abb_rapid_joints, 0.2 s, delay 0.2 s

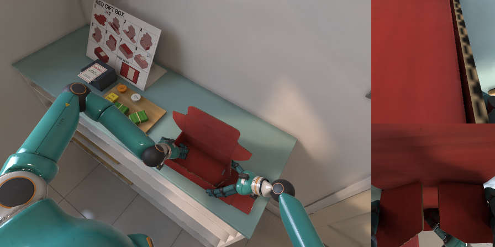R joints 73 60 -60 90 122 -53 -158, 514 -78 847, -5 77 -63, -100 -6 0, 126, tips 0 -76 144, 12 74 146, -12 77 145. L joints 93 56 -88 124 32 -82 13, 525 134 841, 67 6 -74, -6 100 2, 14, tips 0 16 130, 12 -17 131, -12 -13 131. Torso joints 431. Base. Camera 158 -110 1645, 49 29 -82, 59 -80 7
T_ROB_R: MoveAbsJ [72.9,59.7,-60.0,90.0,122.2,-53.5,-157.8], vmax, fine, tool0;
T_ROB_R: g_MoveTo 126.1;
T_ROB_R: Set_thumb [0.0,-76.2,144.4];
T_ROB_R: Set_index [11.5,73.8,146.5];
T_ROB_R: Set_middle [-11.5,76.8,144.7];
T_ROB_L: MoveAbsJ [92.5,56.1,-88.1,124.0,31.9,-81.9,13.1], vmax, fine, tool0;
T_ROB_L: g_MoveTo 13.9;
T_ROB_L: Set_thumb [0.0,16.0,129.8];
T_ROB_L: Set_index [11.5,-16.8,130.7];
T_ROB_L: Set_middle [-11.5,-13.1,130.8];
Set_torso [430.7];
Set_base [0.0,0.0,0.0];

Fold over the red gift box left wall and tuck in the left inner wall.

T_ROB_R: MoveAbsJ [73.3,59.5,-60.0,90.1,122.1,-53.5,-157.3], vmax, fine, tool0;
T_ROB_R: g_MoveTo 121.5;
T_ROB_R: Set_thumb [0.0,-74.3,146.0];
T_ROB_R: Set_index [11.5,70.7,147.5];
T_ROB_R: Set_middle [-11.5,74.6,146.6];
T_ROB_L: MoveAbsJ [92.5,55.9,-88.2,124.0,31.6,-82.0,13.3], vmax, fine, tool0;
T_ROB_L: g_MoveTo 11.6;
T_ROB_L: Set_thumb [0.0,14.3,129.1];
T_ROB_L: Set_index [11.5,-16.8,130.6];
T_ROB_L: Set_middle [-11.5,-12.3,130.5];
Set_base [0.2,-0.1,0.0];
